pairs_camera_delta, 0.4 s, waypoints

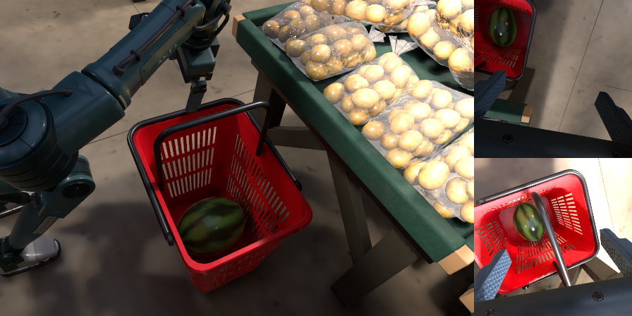R -104 -150 661, -28 38 88, -33 -90 29, 110. L -222 -491 730, -11 60 80, -51 -72 47, 110. Camera 1271, 11 -60 -79

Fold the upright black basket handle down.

R: position x=+19 y=-41 z=+10 rotation rx=-10.1 ry=+4.0 rz=-10.0 | L: position x=+0 y=+0 z=+0 rotation rx=+0.0 ry=-0.1 rz=+0.0
